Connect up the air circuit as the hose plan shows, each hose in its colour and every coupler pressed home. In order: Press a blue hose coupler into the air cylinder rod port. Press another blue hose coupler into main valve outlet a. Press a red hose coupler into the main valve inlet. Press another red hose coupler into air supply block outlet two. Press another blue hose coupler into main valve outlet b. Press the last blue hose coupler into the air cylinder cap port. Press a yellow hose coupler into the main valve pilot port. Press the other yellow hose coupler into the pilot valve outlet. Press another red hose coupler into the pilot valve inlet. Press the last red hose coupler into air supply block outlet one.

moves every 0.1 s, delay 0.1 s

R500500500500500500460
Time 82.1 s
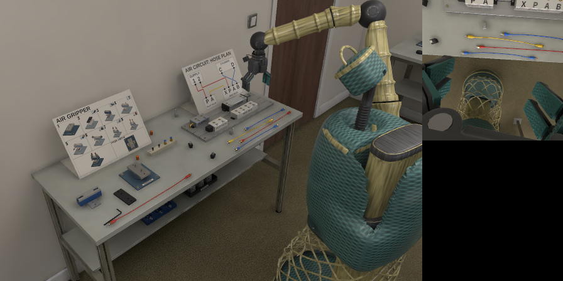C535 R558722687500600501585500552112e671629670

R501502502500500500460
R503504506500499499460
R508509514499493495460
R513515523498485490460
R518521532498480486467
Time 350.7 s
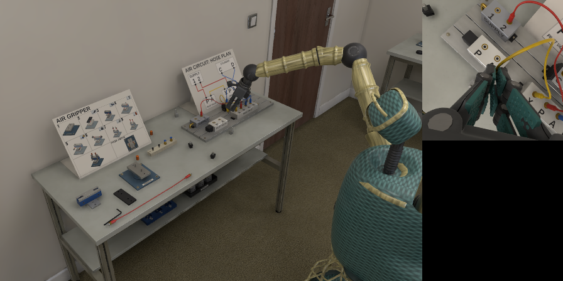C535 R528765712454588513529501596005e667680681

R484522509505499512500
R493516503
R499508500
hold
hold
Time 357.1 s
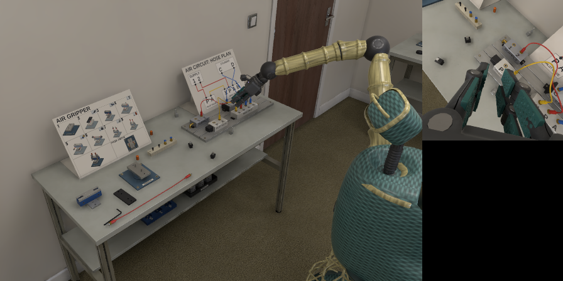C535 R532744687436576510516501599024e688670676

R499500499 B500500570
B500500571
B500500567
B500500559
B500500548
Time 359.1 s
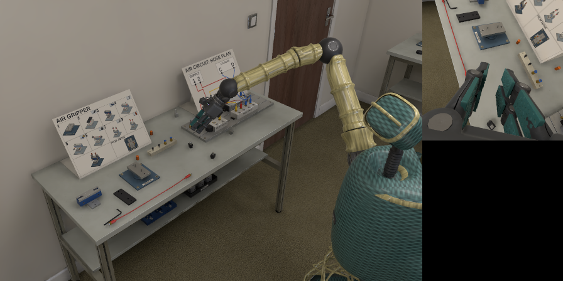C535 R487744630438578488482501598024e634670671

R493506491510495481500
R490508486513493477500
R489510483514492474500
R488511481514492473500
R487512479514492473500e437504450
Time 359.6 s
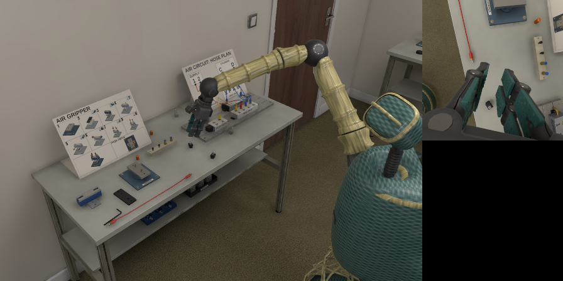C535 R483748625473596501469490595024e614667658

R486515478514492473500e436510447
R486518478515492473500e435516443
R486521478515492473500
R487524478515493474500
R488528480515493474500
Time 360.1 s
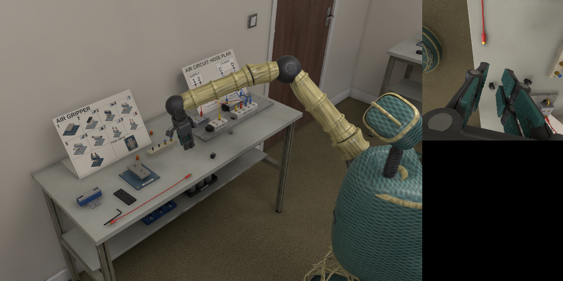C535 R476757614519595527449486585024e581674629

R489533481514492474500
R491538483514492474500
R493543486514492475500
R496544490513493478500e465548443
R499541494511494482500e474540441
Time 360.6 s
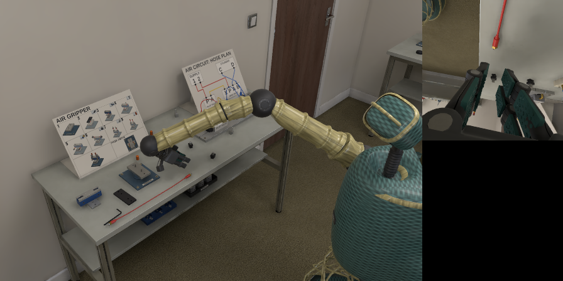C535 R471776606552568552433494574024e554697601

R501528497508496489500e484527458
R502516500504498495500e493513479
R502506502
hold
hold
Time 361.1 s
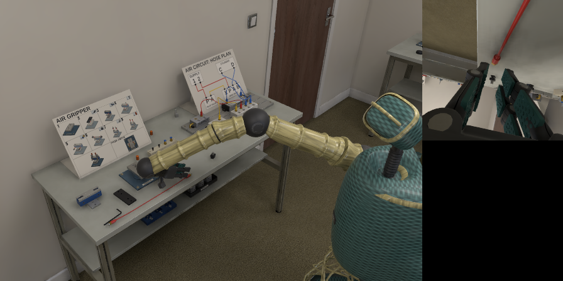C535 R471787605559554560430497571024e547710583

hold
hold
hold
R500500501
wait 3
R503503501
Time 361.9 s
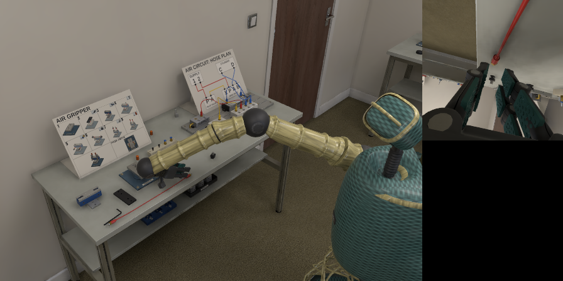C535 R471787605558554560430497571024e547709583

R505507503500500500492
R505510503
R504511502
R502510501
R501507501
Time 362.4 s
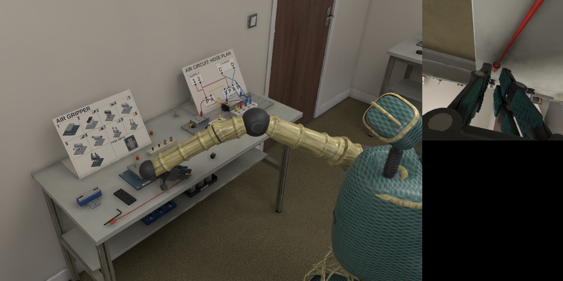C535 R473792607558554560429497571016e547709584

R501504500
R501502500500500500484
hold
hold
hold
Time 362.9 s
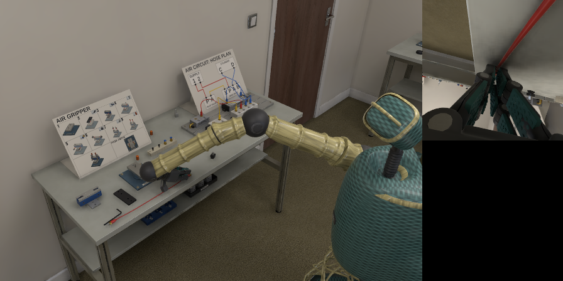C535 R473794607558554560429497571005e547710584

R499499500
R498495506499503501500
R497489514498506502500
R497486529493510509500
R498485540487511516500
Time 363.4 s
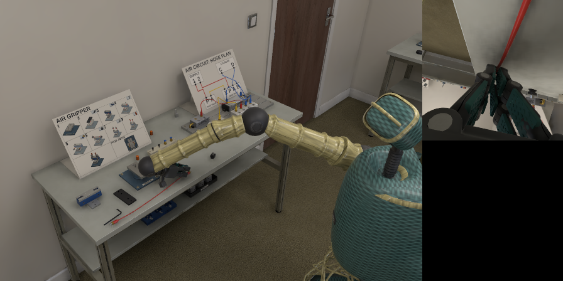C535 R472791611560557555434497575005e547710587

R506487545483509522500
R513489543482507526500e545444568
R521486536485507528500e557440567
R527482530488508528500
R532479525491510528500
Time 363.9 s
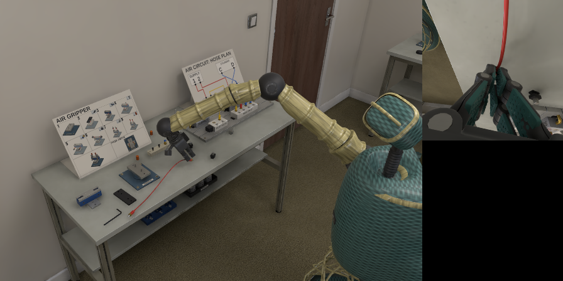C535 R478785633534590527448494585005e565687617

R535477522492512527500
R538475523494514526500
R540474525494517524500
R540474528496520521500
R540476533498522518500e566471509
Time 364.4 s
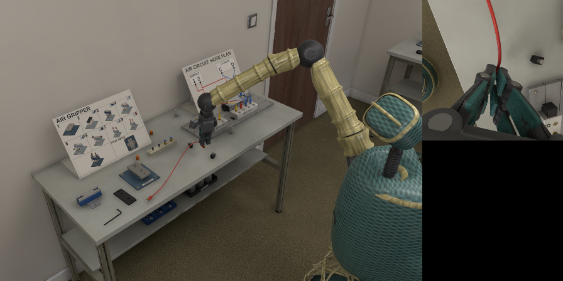C535 R498772646491599511478487597005e605661640

R537481540501524516500e554475498
R533487547502525514500
R526494552502525513500
R520499554502526513500
R514503556503527514500
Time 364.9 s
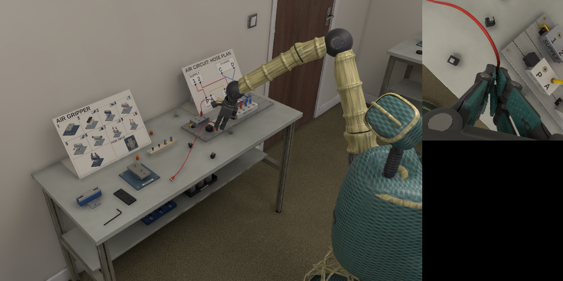C535 R515765670469593520526488596005e631649639

R509505555503527514500
R500504546502527514500
R492501535502527515500
R485495524502518511500
R481491517
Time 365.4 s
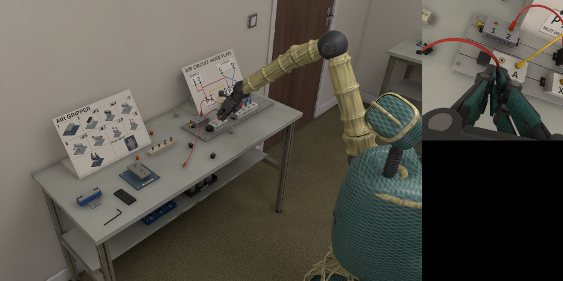C535 R517767695460583539570500571005e622646624

R486500522501500501500
R492514528
R496519521e492512522
R499516509e493508512
R500508502e494504502
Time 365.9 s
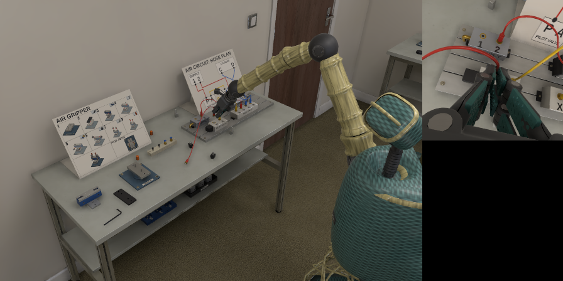C535 R511771706459582540571501570005e615651630

R500502499e497501499
Re499500499
hold
hold
hold
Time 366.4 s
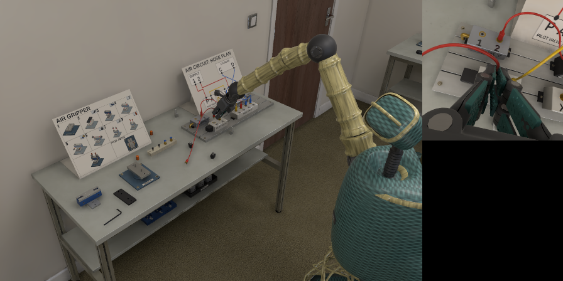C535 R511773706459582540571501570005e614652631

hold
hold
R501504499500500501500
R501509499
R501512499501500501500
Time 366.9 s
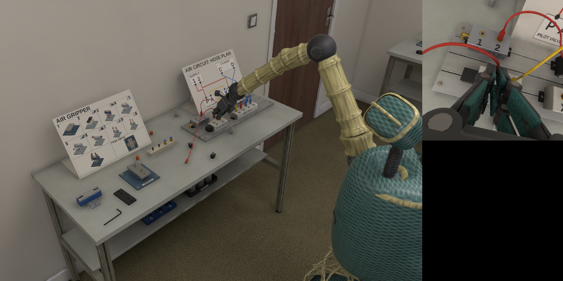C535 R511774706459582540571501570005e613652631

R501513499
R500510499
R500507500
R500506500
R500506499
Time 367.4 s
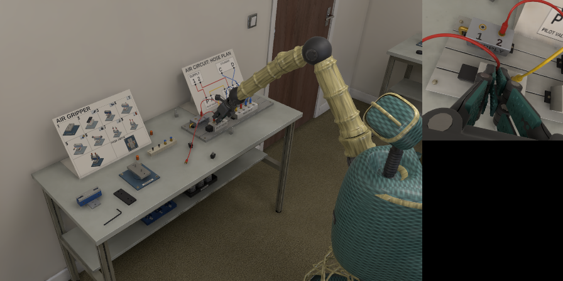C535 R512780706458581541571501570005e609653629

R500508499
R500510500
R500512500
R500514500
R500514500
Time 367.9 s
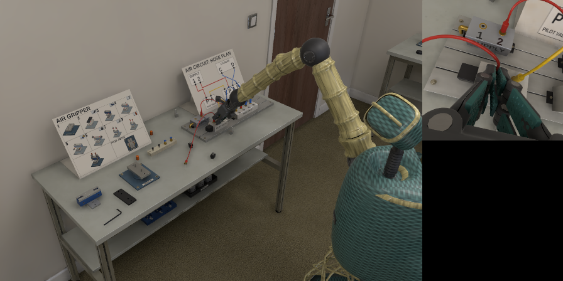C535 R512781705457580542571501570005e606654627

R500509500
R500504500
R500499500
R501498500
hold
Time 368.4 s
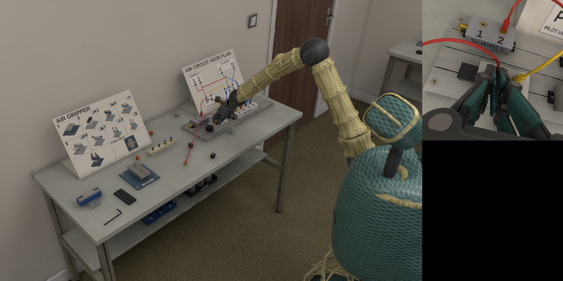C535 R511782705458581541571501570005e606654628

hold
hold
hold
hold
hold
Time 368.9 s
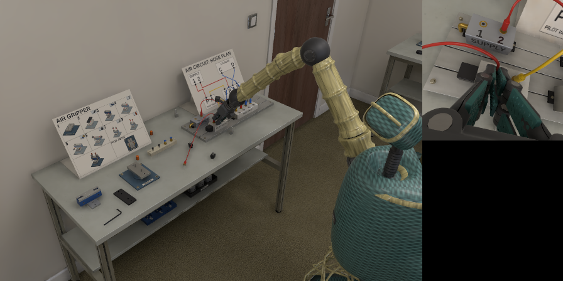C535 R511782706458581541571501570005e607654629

hold
hold
hold
hold
hold
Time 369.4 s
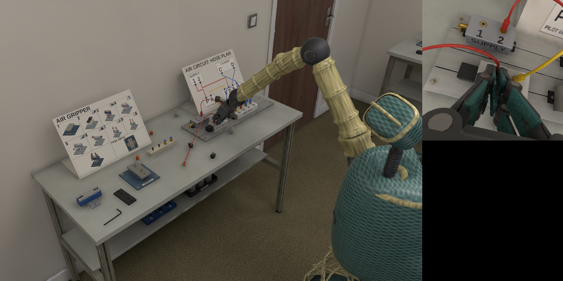C535 R511782706458581541571501570005e607654629

hold
hold
hold
hold
hold
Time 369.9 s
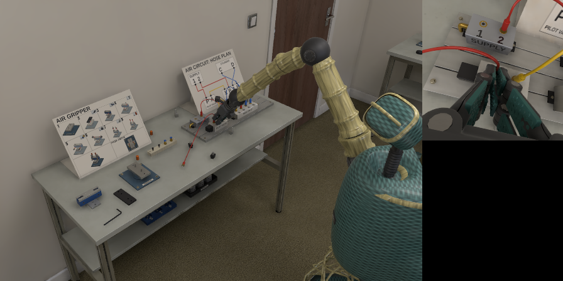C535 R511782706458581541571501570005e607654629

hold
hold
hold
hold
hold
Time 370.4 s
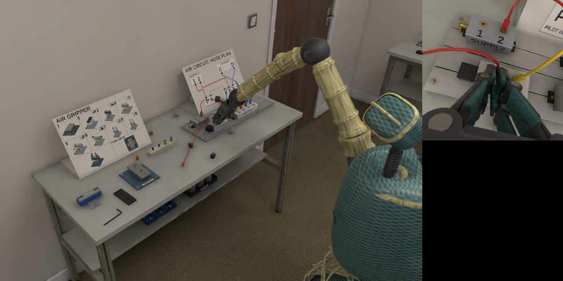C535 R511782706458581541571501570005e607654629

R500498499500500500518
hold
hold
hold
hold
R503496498
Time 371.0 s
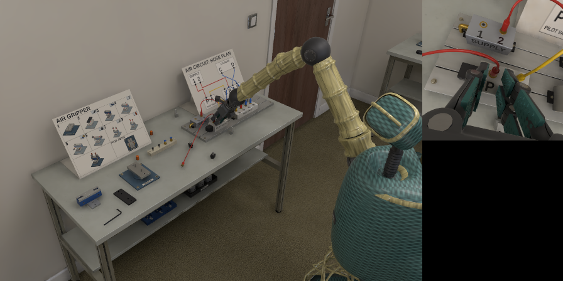C535 R511781705458581541571501570024e608654629

R506491495
R508483490499500500500
R509478485497501499500
R502480478490505496500
R491486470481510494500
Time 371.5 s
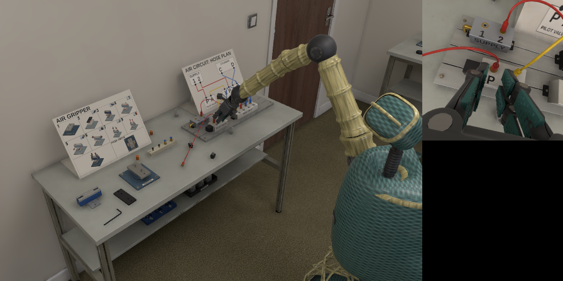C535 R515775702459582540571502570024e614650628

R480492466475512492500
R474494463474512492500
R471494461474511492500
R469494460475511492500e482524527
R468496461475512492500
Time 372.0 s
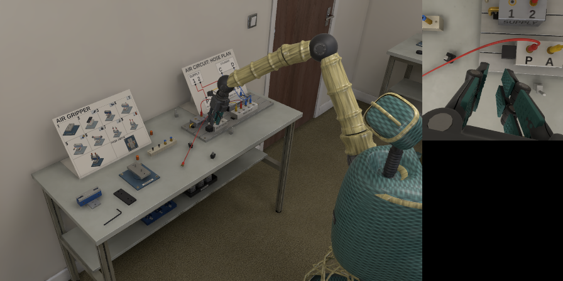C535 R505769683476597509585516550024e617655642

R468499461475512493500
R467501460475512493500
R468503461474512493500
R469507462474512493500
R470512463474512493500
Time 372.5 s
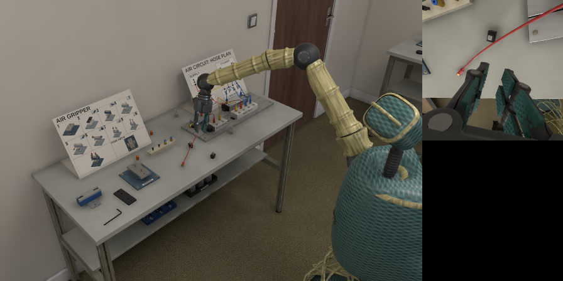C535 R488768662488595470596519522024e602669650

R472517464474512493500
R475523466475512493500
R479528471476511493500
R484532476478510494500
R490528483484508496500
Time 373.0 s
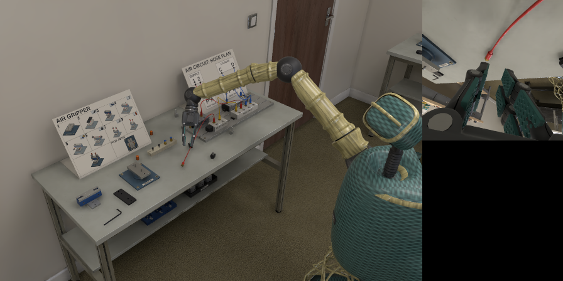C535 R474778644491574434600508495024e588689658

R495520490490506498500
R499510495495503499500
hold
hold
hold
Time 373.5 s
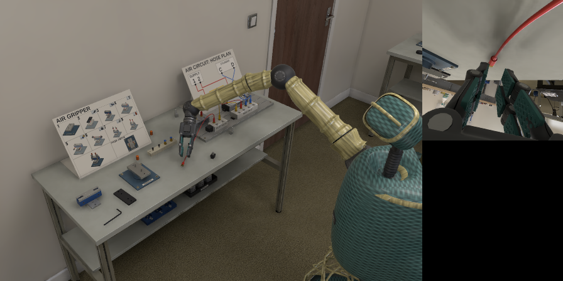C535 R471787639488563423599501486024e584698663

hold
R500500499
hold
R500500498
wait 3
R498503496501502500500
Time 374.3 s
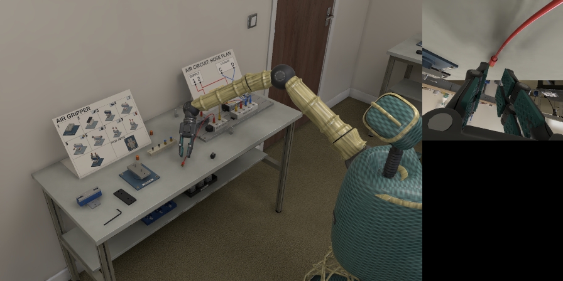C535 R471788638488563423599501485024e584698663

R496507494502503499492
R496510494502503499500
R497511495502502500500
R498510497
R499508498501501500500
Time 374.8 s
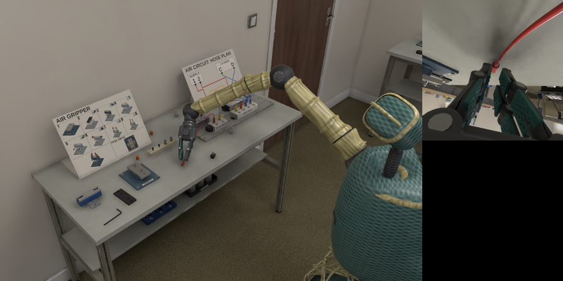C535 R470792636485565425598501482016e583698661

hold
R500501500
R501500500
R501501499500500500484
R500500499
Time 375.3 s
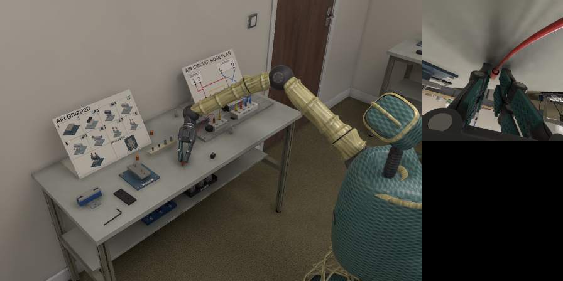C535 R470794636485565426598501481016e582699661

hold
hold
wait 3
R503493499
R507485498501499500500
R513474501508498500500
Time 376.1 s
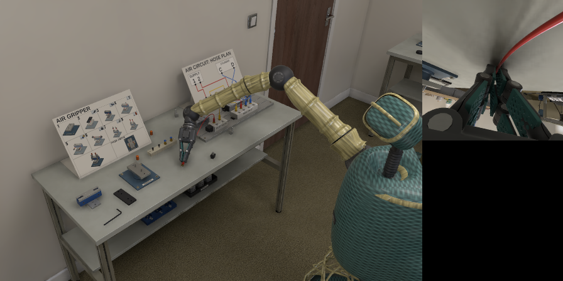C535 R470793636485565426598501481005e583698661

R517466505516497500500
R517462512523495500500e517452469
R514464520527494500500e513454461
R510469528528494500500e508458456
R508473532529494500500e504464454
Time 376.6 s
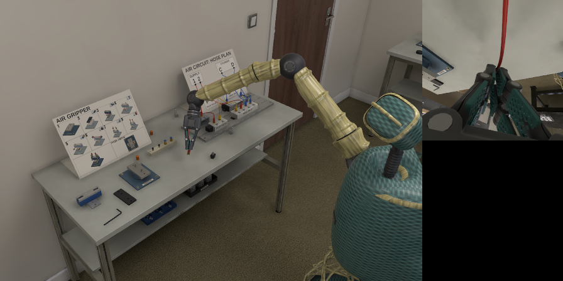C535 R478777641488584447599507488005e591678650

R506475537529494500500e502471455
R505478541529494501500
R504482545529494500500
R503486548529495500500
R502490550528495501500
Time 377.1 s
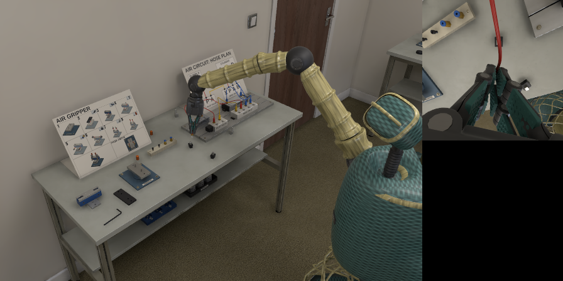C535 R481765662490599494599511504005e592664628

R502494553527494501500
R503499555527495500500
R502504555527495500500e481507472
R502509554526495501500
R503514554525495501500
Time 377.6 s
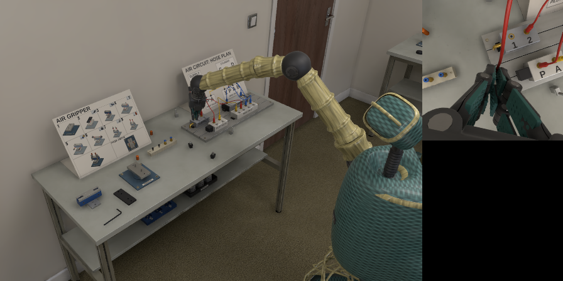C535 R482763690487591540598507518005e585663613

R503521549520496501500
R502524540515497501500
R503519525509499501500
R502511510
R500503501
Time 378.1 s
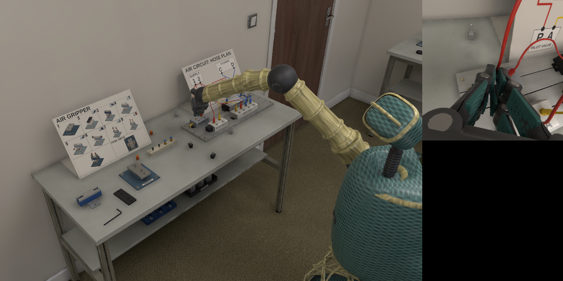C535 R483773714482575564597502525005e572674605

R500501500
hold
hold
hold
R500503499
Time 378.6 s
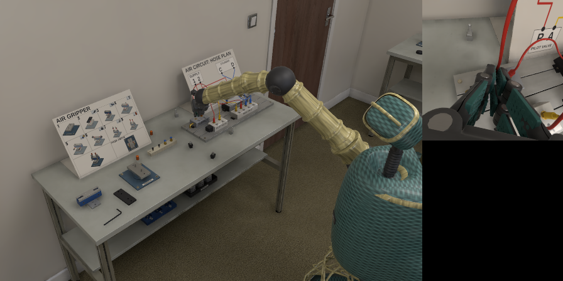C535 R483774714482574565597502525005e571675605

R500507499
R500509499
R500508499
R500507500
R500506500
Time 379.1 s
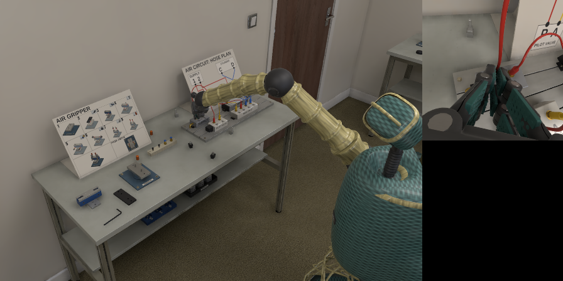C535 R483778714482574565597502525005e570676604

R501506500
R501506499
R501505500500500499500
R500504500
hold
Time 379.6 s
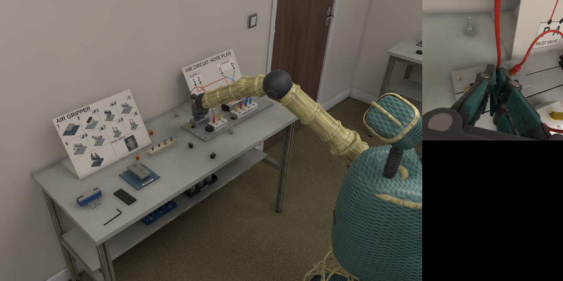C535 R483780714482573566597501525005e568678604

hold
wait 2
R501507500
R501510500
R500513500
R500515500
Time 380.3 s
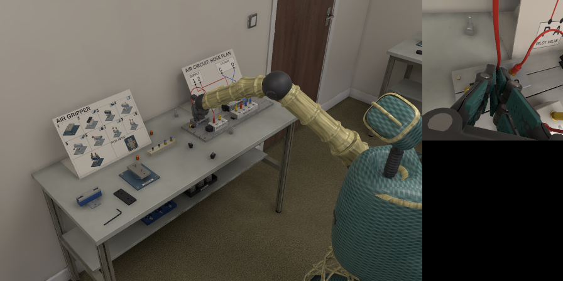C535 R483781714482573566597501525005e567679603

R500514501498500499500
hold
R500504500
R500499500
R500498500e507495510
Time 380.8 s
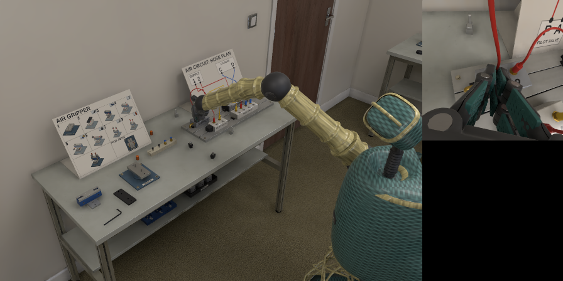C535 R483782714482573566597501525005e567680602

hold
hold
hold
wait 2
R500498500501500500518
hold
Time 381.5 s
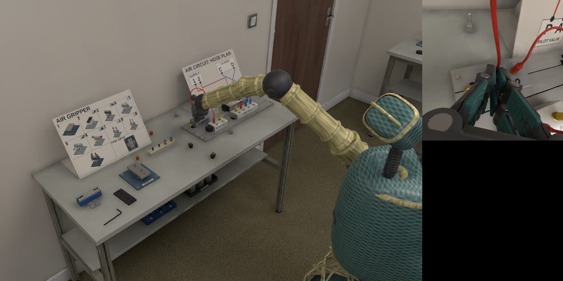C535 R483782714482574565597501525005e568678605

hold
hold
R501498497
R502494492
R504484486
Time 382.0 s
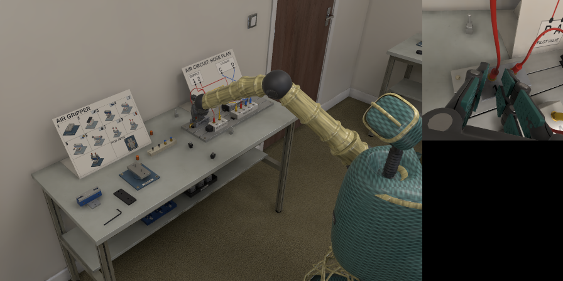C535 R483781714482574565597501525024e568678604

R507474480
R513463479499499500500
R522454482498497499500
R532450487497494498500
R541454490496493498500
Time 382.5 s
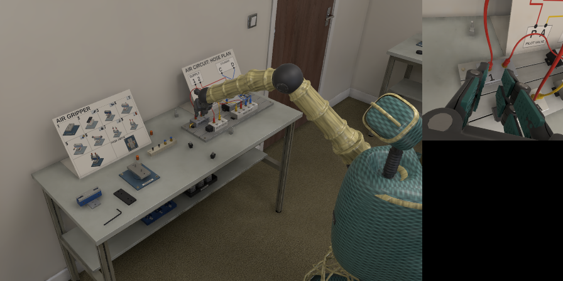C535 R489766705481574564596501527024e579666597

R549464491495492498500e565456515
R555476491495491498500e569460519
R560487492495490498500
R562497492495490498500
R558504493496492498500
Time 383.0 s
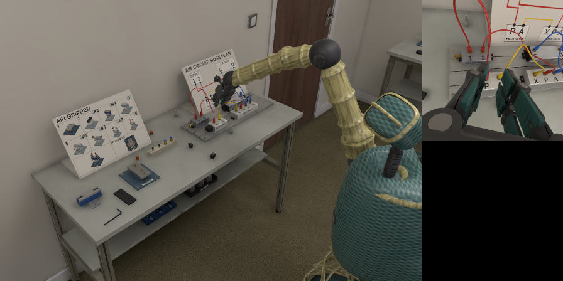C535 R516749700474579555591500543024e613644603

R551507493497496498500
R535506494
R517502497499499499500
R505501499
hold
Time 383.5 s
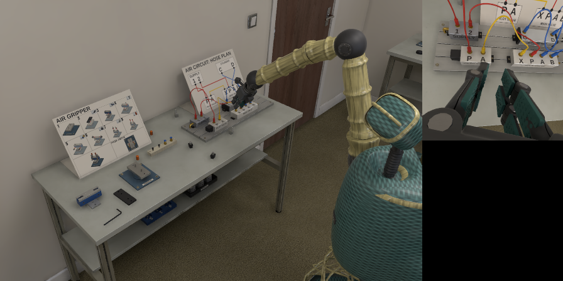C535 R538751696471582550587501550024e632637605

hold
hold
R500499500
hold
R500499501
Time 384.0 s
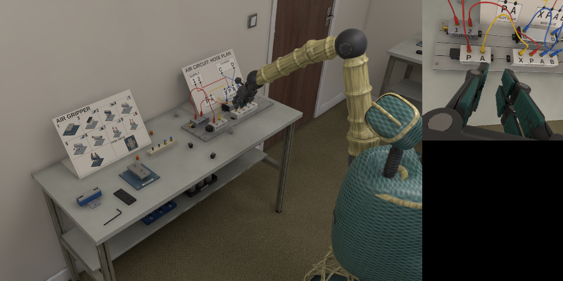C535 R538751697471582549587501550024e633637606

hold
hold
hold
hold
hold
